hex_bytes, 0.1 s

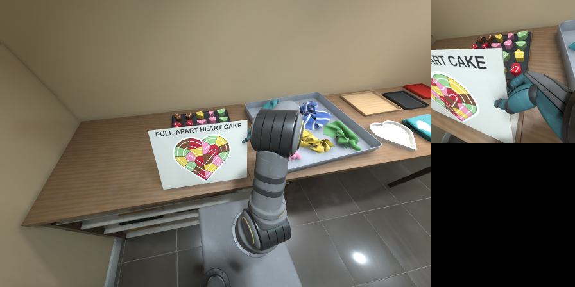R 129 514 419, -72 53 -44, -15 50 85, 0, tips 12 34 104, 17 44 104, 1 44 105. Base. Head -10 52. Camera 696, 0 79 62, 100 0 0

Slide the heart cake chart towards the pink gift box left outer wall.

8457FC854800800800FFF800800800800800800800800800800800800800800
